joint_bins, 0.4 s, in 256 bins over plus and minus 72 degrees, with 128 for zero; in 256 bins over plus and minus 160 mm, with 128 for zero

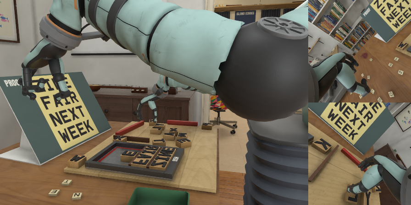R joints 46 36 -40 100 52 -106 99, 557 -172 82, 0 0 -100, 96 -27 0, 58, tips 12 4 104, 17 75 105, 3 74 105. L joints 44 63 -12 97 86 -98 55, 571 373 242, 0 0 -100, -100 0 0, 27, tips 13 -12 90, 13 -67 92, 5 -37 62. Torso joints 236. Base. Camera 261 720 313, 28 -94 -17, -96 -29 0

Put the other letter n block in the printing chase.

125 125 137 122 128 110 151 183 128 128 128 128 128 128 128 128 128 128 128 128 128 128 128 128 88 128 128 128 128 128 128 128 128 128 128 128 128 128
